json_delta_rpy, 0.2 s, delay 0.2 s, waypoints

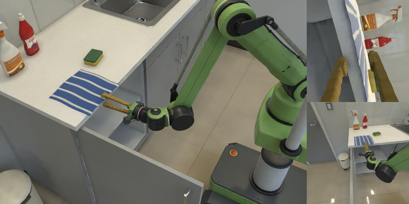R 757 418 910, 100 0 -7, 7 0 100, 40. Camera 66 1172 1925, 36 -60 -72, -87 -50 -1

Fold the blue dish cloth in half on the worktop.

{"arm": {"position": {"x": 11.0, "y": 0.2, "z": 1.5}}}
